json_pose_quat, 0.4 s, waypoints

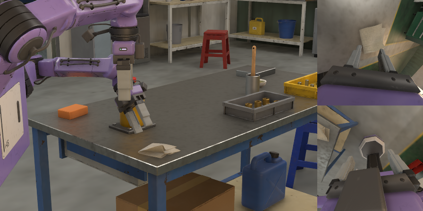R 420 -30 1092, 0 0 -100, 0 -100 0, 94. L 446 314 889, 41 -43 -81, 56 -58 59, 47. Camera 504 -1269 1398, 0 96 -27, 100 0 -1
{"right": {"position": [0.420, -0.030, 1.092], "rotation": [0.000, 1.000, 0.000, 0.000], "gripper": 0.094}, "left": {"position": [0.446, 0.314, 0.889], "rotation": [0.289, 0.880, 0.359, 0.116], "gripper": 0.047}}

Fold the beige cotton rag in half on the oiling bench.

{"left": {"position": [0.464, 0.286, 0.909], "rotation": [0.122, 0.918, 0.373, 0.051], "gripper": 0.054}}
